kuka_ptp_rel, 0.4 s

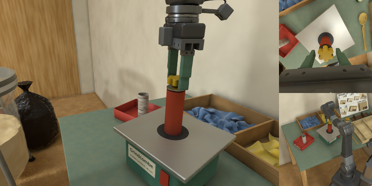R joints 24 20 67 0 93 -160, 460 -246 260, 0 1 -100, -70 -72 0, 60. Torso joints 337. Camera 84 -404 377, 77 54 -35, 58 -82 1

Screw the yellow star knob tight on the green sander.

PTP_REL {A1 -0.10, A2 -0.15, A3 0.28, A4 -0.17, A5 -0.43, A6 -0.11}
GRIP(19.6)
